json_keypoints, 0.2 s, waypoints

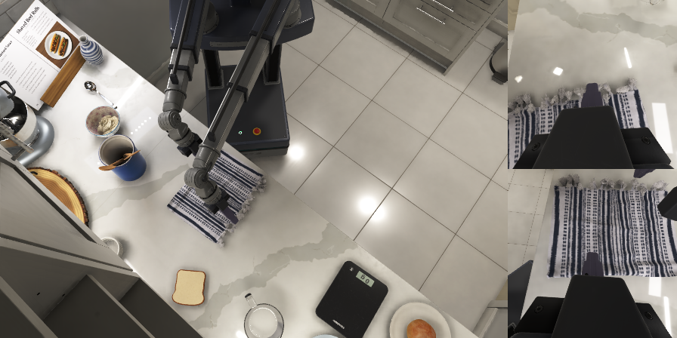R 656 -183 36, 41 41 -82, 71 -70 0, 0. L 875 -98 41, 43 43 -80, 71 -71 1, 0. Camera 1161 -50 1343, -34 3 -94, 9 100 0
{"right": {"points": [607.8, -232.6, 134.3, 649.2, -176.5, 36.2, 663.5, -190.5, 36.3]}, "left": {"points": [823.7, -149.0, 136.8, 882.5, -105.0, 41.4, 868.4, -90.8, 41.3]}}

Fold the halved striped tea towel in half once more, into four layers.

{"right": {"points": [610.6, -229.6, 131.9, 649.2, -175.8, 31.3, 663.5, -189.7, 31.3]}, "left": {"points": [825.5, -144.5, 133.4, 881.0, -103.9, 34.5, 866.8, -89.8, 34.4]}}
